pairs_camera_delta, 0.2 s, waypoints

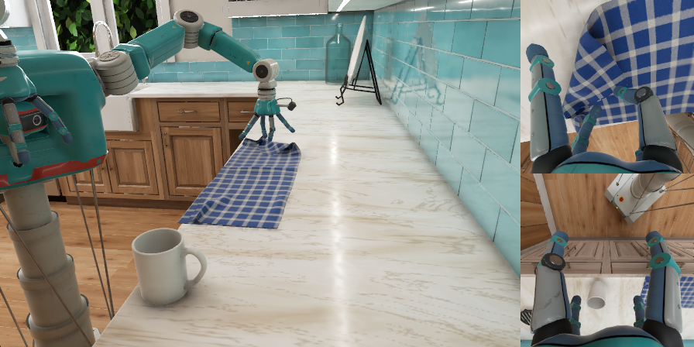R -396 -46 626, 3 93 36, 81 -23 53, 126, tips 0 -73 123, 72 0 123, 0 72 123, -72 0 123. L 25 -125 1277, 3 93 36, 34 33 -88, 28, tips 0 21 123, 92 0 112, 0 -21 123, -92 0 112. Camera 401, -3 -93 -36

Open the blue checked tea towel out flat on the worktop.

R: position x=+0 y=+0 z=+0 | L: position x=-4 y=+1 z=+0 rotation rx=+0.3 ry=+7.9 rz=+3.1 grip=+1 index index_x=+4 index_y=+0 index_z=-4 middle middle_x=+0 middle_y=+0 middle_z=+0 ring ring_x=-4 ring_y=+0 ring_z=-4
